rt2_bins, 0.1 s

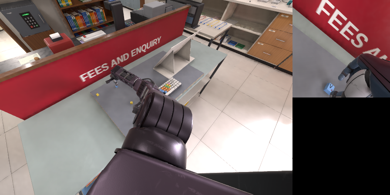R 477 -553 55, -1 0 -100, 80 -60 -1, 14, tips 13 21 104, 13 58 105, 6 36 62, -8 34 55, -18 33 50. Base. Head -72 54. Camera 73 -73 676, 18 -55 -81, -95 -30 0

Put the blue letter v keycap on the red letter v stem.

0 128 128 128 128 128 128 210 128 128 128 128 128 128 128 128 128 128 128 128 128 128 128 128 128 128 128 128
